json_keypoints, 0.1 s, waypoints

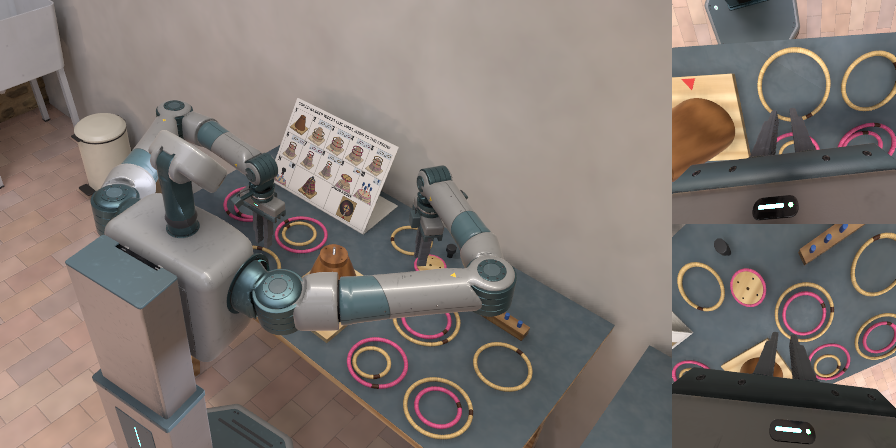R 558 -338 187, -1 0 -100, -75 -66 1, 22. L 426 94 113, 0 1 -100, 7 100 1, 22. Base. Camera -625 -791 1410, 64 39 -67, 55 -83 4
{"right": {"points": [559.7, -338.5, 307.4, 573.9, -324.4, 187.2, 542.7, -352.1, 187.5]}, "left": {"points": [426.5, 92.5, 233.4, 427.3, 114.6, 113.5, 424.5, 72.6, 113.2]}, "base": [0.0, 0.0, 0.000]}

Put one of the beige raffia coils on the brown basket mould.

{"right": {"points": [616.8, -371.7, 187.4, 636.4, -365.8, 67.3, 596.4, -377.7, 67.5]}, "left": {"points": [398.8, 87.6, 163.4, 400.3, 108.6, 43.4, 397.1, 66.6, 43.4]}, "base": [-0.8, 0.0, 0.000]}
